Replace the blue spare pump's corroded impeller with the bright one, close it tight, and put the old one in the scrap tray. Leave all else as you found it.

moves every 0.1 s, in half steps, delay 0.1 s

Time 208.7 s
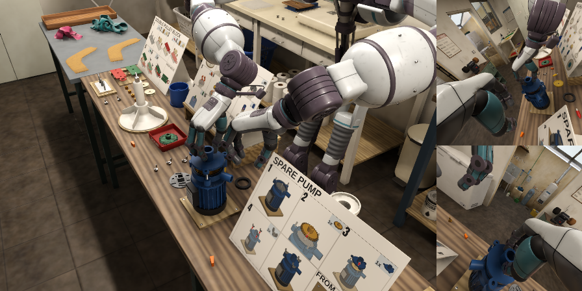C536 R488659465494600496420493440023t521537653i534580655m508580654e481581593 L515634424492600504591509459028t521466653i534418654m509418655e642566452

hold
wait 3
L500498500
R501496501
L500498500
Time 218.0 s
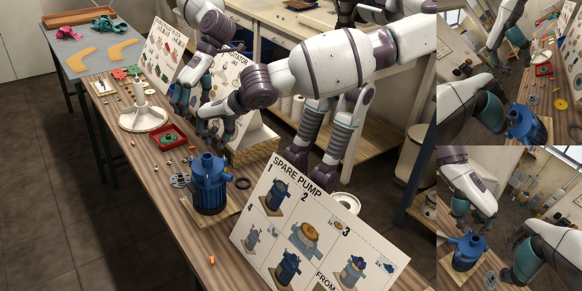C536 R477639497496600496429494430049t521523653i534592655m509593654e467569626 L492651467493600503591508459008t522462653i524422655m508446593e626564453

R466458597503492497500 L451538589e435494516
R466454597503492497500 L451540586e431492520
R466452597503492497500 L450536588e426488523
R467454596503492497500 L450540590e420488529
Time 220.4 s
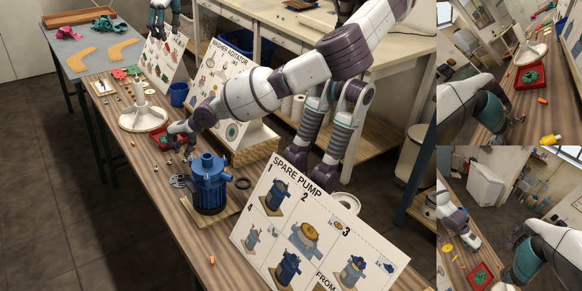C536 R453606567500600500443500418049t521523653i533592655m509593654e474558704 L461702522492600503591509459008t522462653i524422655m508446593e577589473

R499500499
hold
L500500500
hold
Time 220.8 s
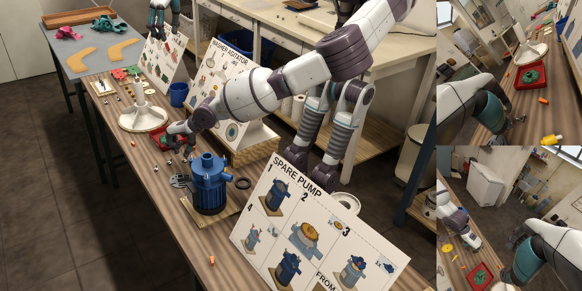C536 R453606567500600500443500418049t521523653i533592655m509593654e474558704 L460702522492600504591509459008t522462653i524422655m508446593e577590473

hold
L501516501500496500500e501514501
L502536504500492500500e504536504
L503546503
L500536500500496500500
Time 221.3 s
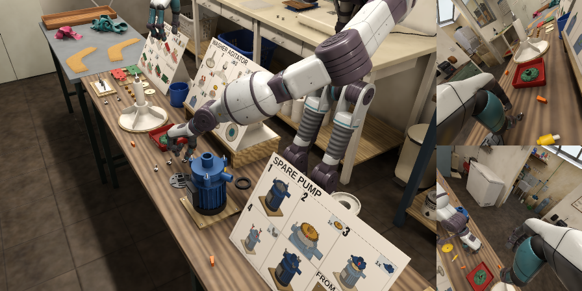C536 R453606567500600500443500418049t521523653i533592655m509593654e474558704 L461708522492600503592508462008t522462653i524422655m508446593e577595474

L497520497
L500510500
hold
hold
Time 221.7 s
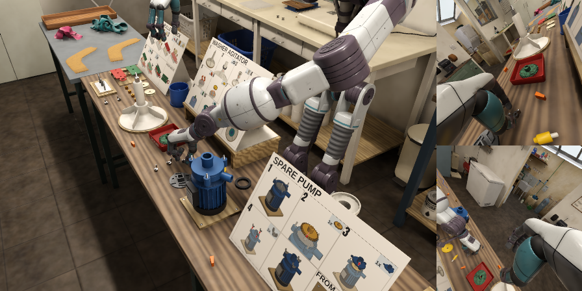C536 R452606567500600500443500418049t521523653i533592655m509593654e474558704 L460711522492600503593508463008t522462653i524422655m508446593e577597475

hold
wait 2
L501502501
hold
L501502501
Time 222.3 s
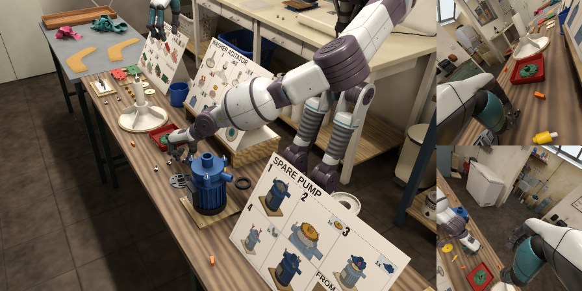C536 R452606567500600500443500418049t521523653i533592655m509593654e474558704 L460711522492600503593508463008t522462653i524422655m508446593e577597475

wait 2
Lt500498500i500503500
Lt500495500i500506500
hold
Lt500496500i501506500
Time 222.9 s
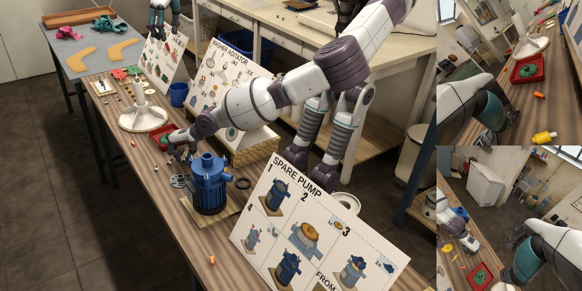C536 R453606567500600500443500418049t521523653i533592655m509593654e474558704 L461711522492600503593508463003t522459653i524426655m508446593e577597475

Lt500496500i501506500
Lt500496500i501506500
Lt500496500i501505500
Lt499500500i500503499
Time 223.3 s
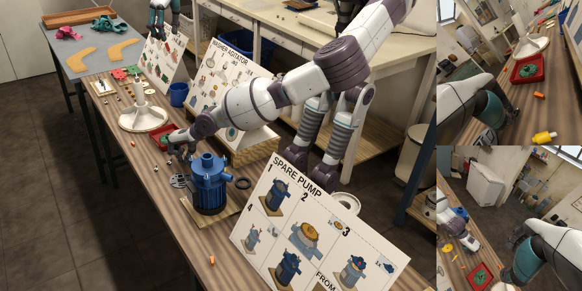C536 R453606567500600500443500418049t521523653i533592655m509593654e474558704 L461711522492600503593508463000t522455653i525432656m508446593e577597475

Lt500496499i501506498m500500499
L500502500t501492497i501508497m500500496
Lt502486496i502508497
Lt502486495i501507497m500500496
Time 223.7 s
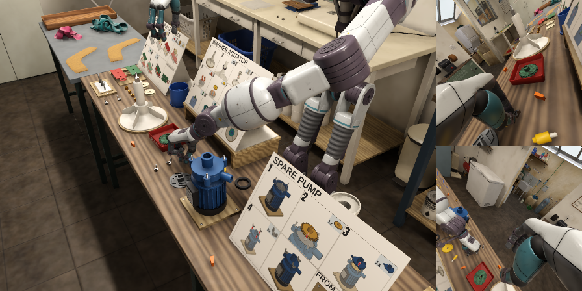C536 R453606567500600500443500418049t521523653i533592655m509593654e474558704 L460711522492600503593508463000t521456653i526437654m509446589e577597475

L500498500m500500496
L500484500t502488496m500500496
L499468499t502490497i501504498m500500496
L499460499t502493498i500501499m500500496
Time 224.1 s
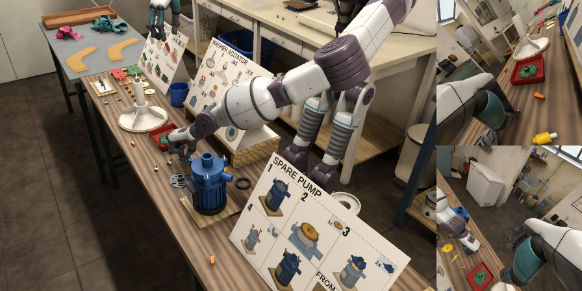C536 R452606567500600500443500418049t521523653i533592655m509593654e474558704 L460708522492600503593508463000t521456653i525438654m509446584e578596474

L500468500t502494499i500499500m500500496
L501484501t502493498m500499498
hold
hold
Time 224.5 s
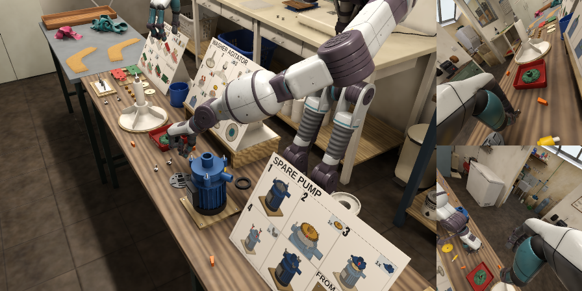C536 R453606567500600500443500418049t521523653i533592655m509593654e474558704 L461704522492600503593508463000t522456653i525437654m509445581e579593473

hold
L500466500500492500500
L501432499500480500500
R501498501 L501408496499470501500t502491498
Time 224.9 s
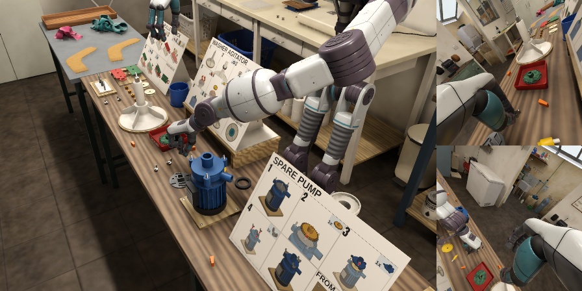C536 R452606567500600500443500418049t521523653i533592655m509593654e474558704 L460699522492600503594508467000t522456653i526437655m509445581e579592472

L506412494500466500500t502490497i500501499e536488476
L507420484500464500500t502489497i500502499m500500499e533488479
L506426470500464500500t502488496i500504498m500499498e532486481
L510442460500464500500t503487496i501505498e531490482
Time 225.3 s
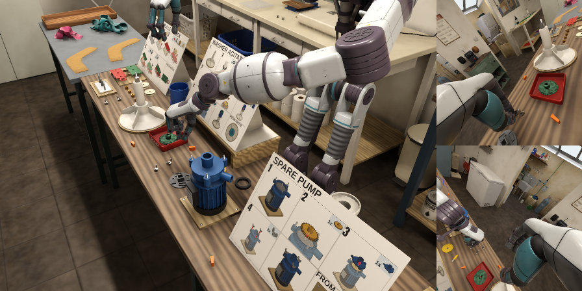C536 R453605567500600499443500418049t521523653i533592655m509593654e474558704 L462679519491600501599509494000t522456653i525437654m509445580e589588466

L514452453500464500500t503486495i501506497e528492482
L517458447500464500500t503487496e528492485
L518464443499464499500m500500499e527492487
L518468440499464499500e522490488
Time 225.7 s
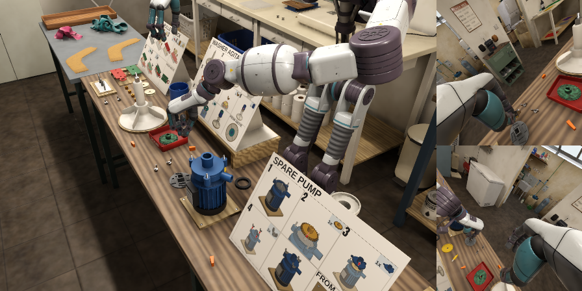C536 R452606567500600500443500418049t521523653i533592655m509593654e474558704 L465671509491600499598509517000t522455653i525437654m509444579e593587464

L518476440499464499500e518492490
L517474439499464499500e518492492
L517470439499464499500e517488494
L520472439500464500500e514486494
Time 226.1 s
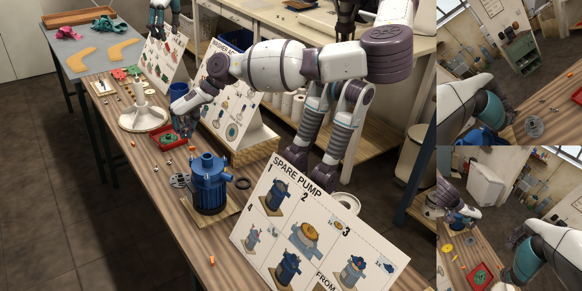C536 R452605567500600499443499418049t521523653i533592655m509593654e474558704 L469664495492600497589509545000t522456653i525437654m509444578e599585461

L521472437499464499500
L521468432499464499500
L521468429499464499500
L523480426499468499500e514488494
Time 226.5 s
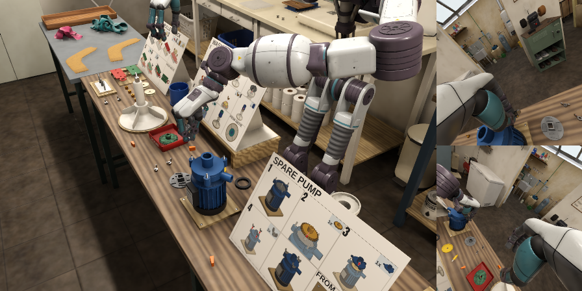C536 R452605567500600500443500418049t521523653i533592655m509593654e474558704 L473658482493600495576509564000t522456653i525437654m509444578e602583459

L519492430499472499500e511490494
L513512452499480499500t503489497i500503499e504502498
L508530477499488499500t503487496i501504498e496514502
L501530493i501505498e494514503
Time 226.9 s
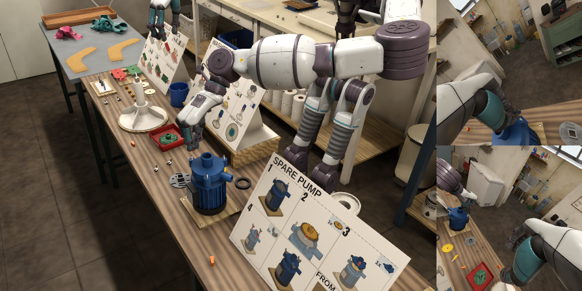C536 R453606567500600500443500418049t521523653i533592655m509593654e474558704 L477659470494600494563508577000t522456653i525437654m509444578e605582458

L500520500t503490497i500502499e496508502
L499508501t502494498i500500499m500500501
L501504501t502493498m500501502
hold
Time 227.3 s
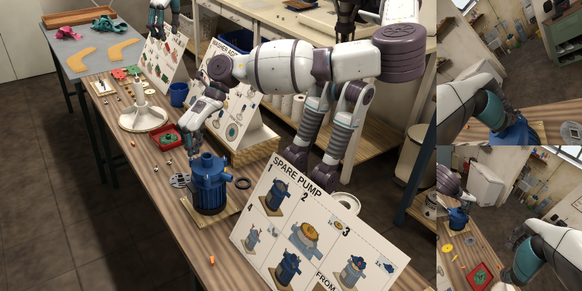C536 R452605567500600500443500418049t521523653i533592655m509593654e474558704 L476662470495600493563509578000t522456653i525437654m509444579e604584459

Lm500501502
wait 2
L501500499
L501502499
hold
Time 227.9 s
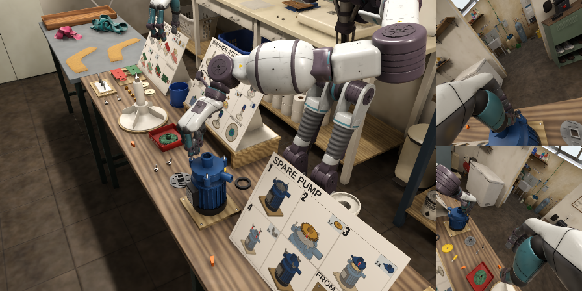C536 R452606567500600500443500418049t521523653i533592655m509593654e474558704 L477662469495600493563509577000t522456653i525437654m509445581e604584459

L500504500
L500506500
L500506500
L500506500
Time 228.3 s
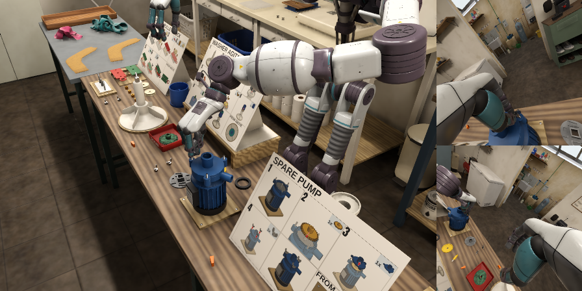C536 R453605567500600500443500418049t521523653i533592655m509593654e474558704 L477663469495600493563509577000t522456653i525437654m509445581e604584459

hold
hold
hold
L500504500
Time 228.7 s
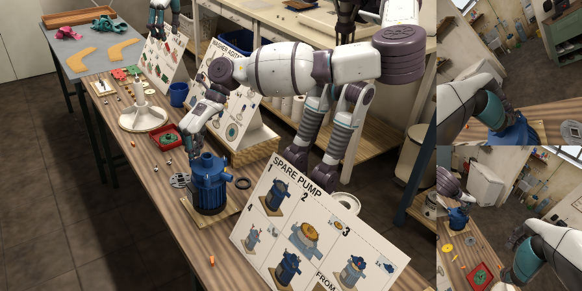C536 R453606567500600500443500418049t521523653i533592655m509593654e474558704 L477664469495600493563509577000t522456653i525437654m509445581e604585459

L500510500
hold
hold
hold
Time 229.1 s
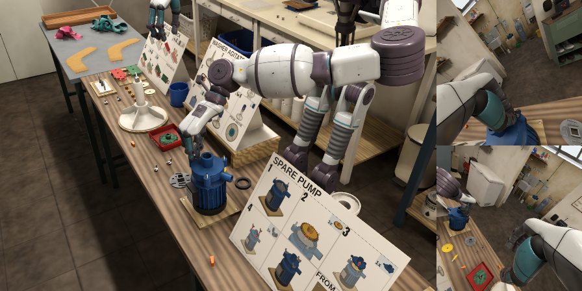C536 R452606567500600500443500418049t521523653i533592655m509593654e474559704 L477665469495600493563509577000t522456653i525437655m509445581e604586459

hold
Lt501494499
Lt500498499
Lt500501500i500499500
hold
Lt500501500i499498501
hold
Lt500503500i499495502
Lt500506500i499490501m500500503
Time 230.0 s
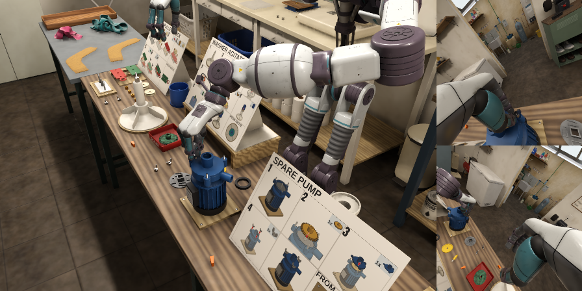C536 R452606567500600500443500418049t521523653i533592655m509593654e474558704 L477665469495600493563509577000t522458653i525436655m509445581e604586459

Lt500509500i498483500m500500507
Li499488500m500500508
Lt500503500i499494500m500500507
Lt500499500m500501504
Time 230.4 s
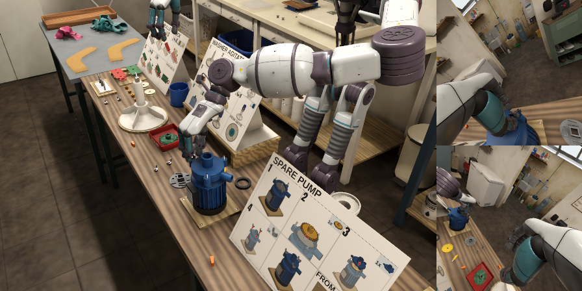C536 R453606567500600500443500418049t521523653i533592655m509593654e474558704 L477665469495600493563509577014t522467653i524421655m509445589e604586459

Lt500498500i500501499m500500502
Lt500497500m500500502
Lt500497500
Lt500497500
L500496500
L500482500
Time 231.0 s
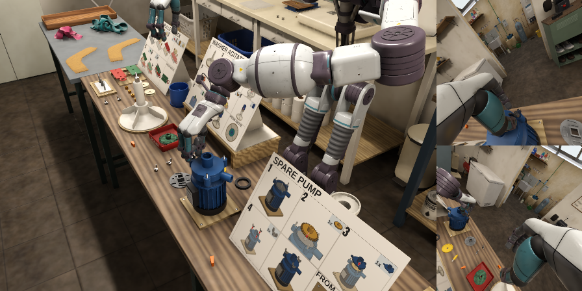C536 R453606567500600500443500418049t521523653i533592655m509593654e474559704 L477665469495600493563509577009t522463653i524422654m509446593e604585459

L499466501
L491458516500506500500
L478464535500514500500e487478505
L465492555500524500500e475490509
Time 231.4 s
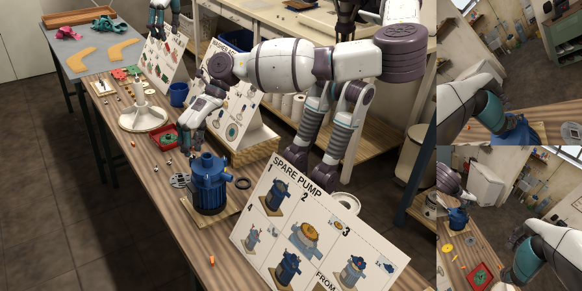C536 R453605567500600500443500418049t521523653i533592655m509593654e474558704 L476659470495600493564509577008t522462653i524422654m509446593e604583459

L457522566500532500500e469506512
L459544566501536499500e471520514
L462540560500538500500e475520512
L466536556501538501500e479516510
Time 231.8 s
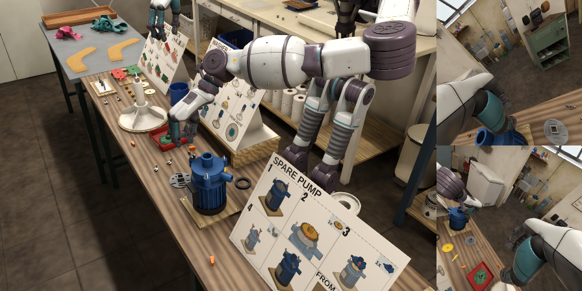C536 R452606567500600500443500418049t521523653i533592655m509593654e474559704 L468662483494600494578508562008t522462653i524422654m509446593e598584461

L469540556501536501500e478520512
L467534552501536501500e478516512
L466532553501536501500e476512513
L469538550501536501500e475514515
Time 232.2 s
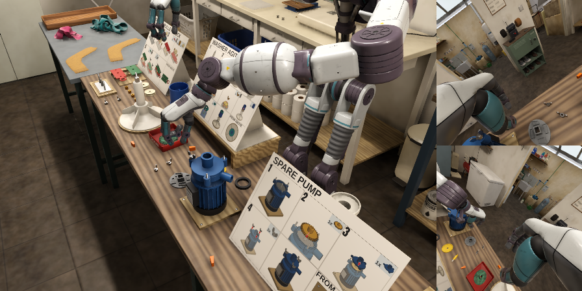C536 R453605567500600500443500418049t521523653i533592655m509593654e474558704 L461669495493600496592508539008t522462653i524422654m509446593e593587464

L467538549501538501500e471514516
L466536550501538501500e468510519
L469540553501536501500e462512522
L467542552501536501500e461512527
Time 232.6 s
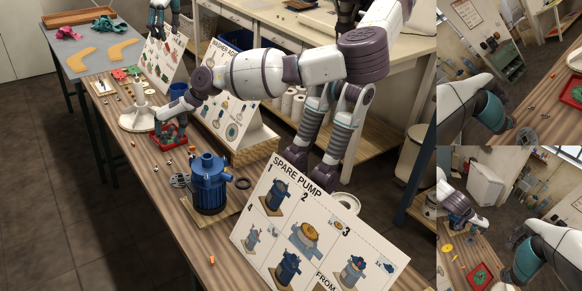C536 R452606567500600500443500418049t521523653i533592655m509593654e474558704 L454677506492600498599508513008t522462653i524422654m509446593e586589468

L469552548501536501500e457512531
L473564540501536501500
L480574533500534500500
L488572519501528501500
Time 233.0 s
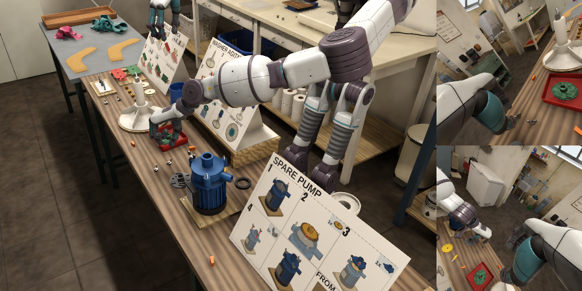C536 R453605567500600500443500418049t521523653i533592655m509593654e474558704 L448687516492600501599508487008t522462653i524422654m509446593e577591474

L495562509501520501500
L500548500501512501500
L503534500500508500500e495520509
L501518499
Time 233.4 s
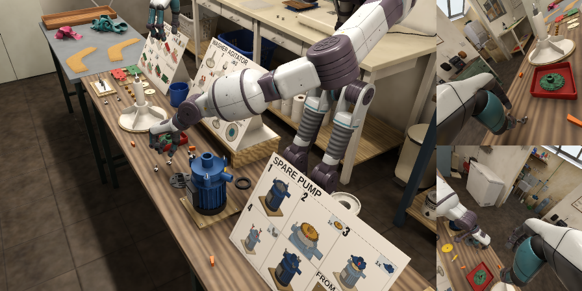C536 R452606567500600500443500418049t521523653i533592655m509593654e474558704 L446700519492600502595509471008t522462653i524422654m509446593e573599479

hold
L500500500
hold
hold
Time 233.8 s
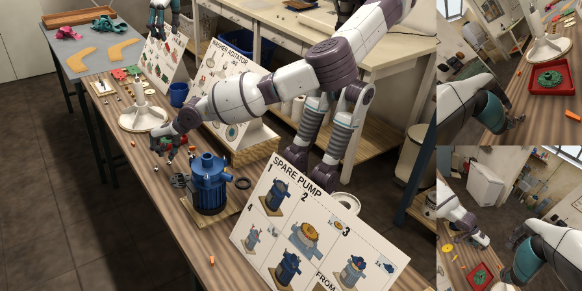C536 R452605567500600500443500418049t521523653i533592655m509593654e474558704 L446702519492600502595508470008t522462653i524422654m509446593e572599479

hold
L500522500500498500500
L500542500
L501548499500498500500
L499532499
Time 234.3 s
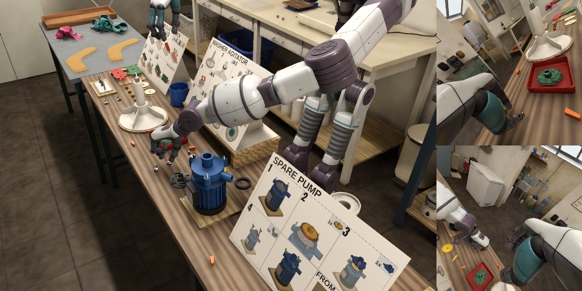C536 R453606567500600500443500418049t521523653i533592655m509593654e474558704 L447708519492600503595508471008t522462653i524422654m509446593e572604481

L499516499
hold
hold
hold
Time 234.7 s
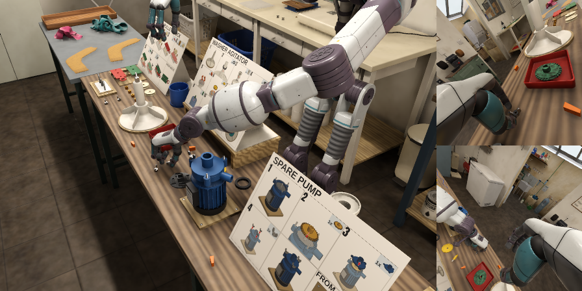C536 R453605567500600500443500418049t521523653i533592655m509593654e474558704 L446711518492600502595509471008t522462653i524422654m509446593e572606481

Lt500499500
Lt500496500i500503500
Lt500495500
Li500503500
Lt499495500i500504500
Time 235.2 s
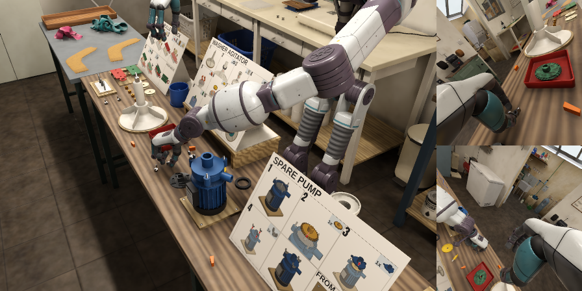C536 R453606567500600500443500418049t521523653i533592655m509593654e474558704 L446711518492600502595509471003t522458653i524424655m509446593e572605481

Lt499496500
Lt500495500i501504500
Lt500495500i500504500
Lt500495500
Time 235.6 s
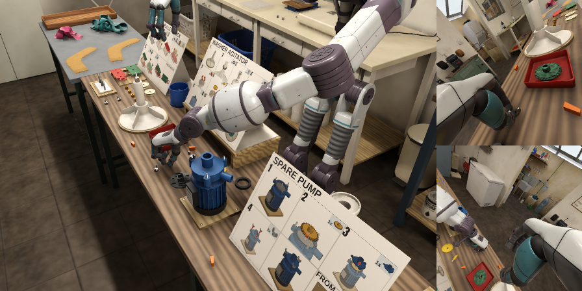C536 R453606567500600500443500418049t521523653i533592655m509593654e474558704 L446711518492600502595509471000t521453653i524428655m509446593e572606481

Lt500496500i500504500
Lt500498499i500502499
Lt501494498i501506498m500500497
Lt502489496i502510496m500501496
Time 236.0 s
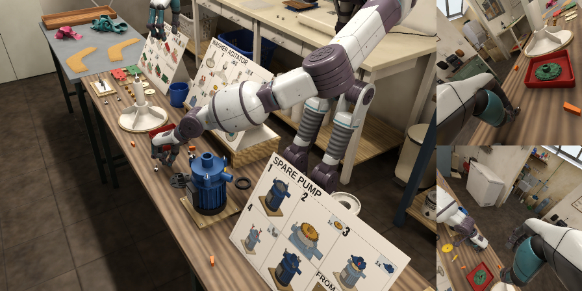C536 R453605567500600500443500418049t521523653i533592655m509593654e474558704 L446711518492600502595509471000t521451654i524430655m509446593e572606481

Lt501489496i502511496
Lt501489496m500500496
Lm500500496
L500498500m500500496
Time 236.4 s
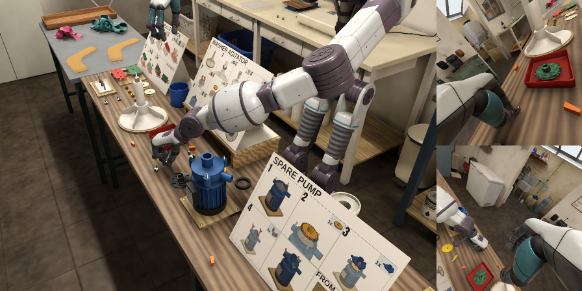C536 R453605567500600500443500418049t521523653i533592655m509593654e474558704 L446711518492600502595509471000t521450653i525431654m509446588e572606481

L500482500m500500496e498484496
L500466500e501472490
L499460501m500500496e503472489
L502472504e503482491
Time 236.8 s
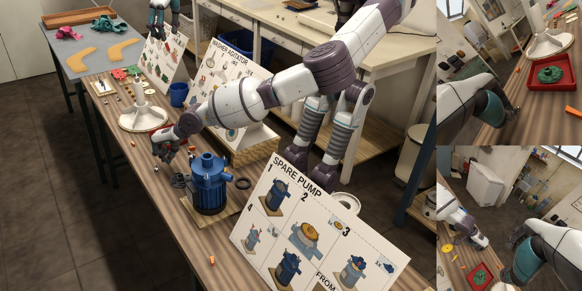C536 R452605567500600500443500418049t521523653i533592655m509593654e474558704 L446706518491600502595509471000t521450653i525431654m509446583e572602480

L501484501m500499497e501490496
hold
L500500500
Lm500499499
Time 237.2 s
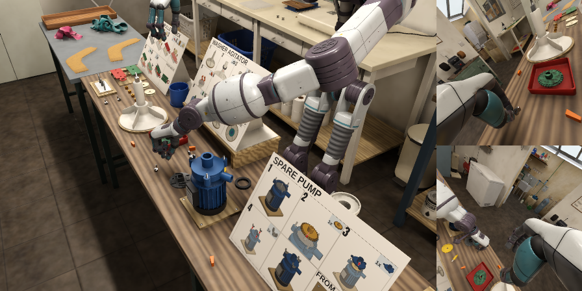C536 R453606567500600500443500418049t521523653i533592655m509593654e474558704 L446704519492600502595509471000t521450653i525431654m509445580e572600479

L501494499
L512468487500504500500
L526442472500506500500
L544428454500508500500e555458453
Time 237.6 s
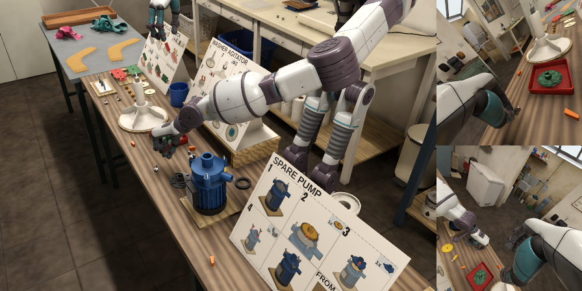C536 R452606567500600500443500418049t521523653i533592655m509593654e474558704 L448700517492600502595509470000t521450653i525431654m509444579e573599478

L559430443501512499500e571464446
L569432436501514499500e583474444
L570434434501514499500e588484448
L567432432501514499500e589486455
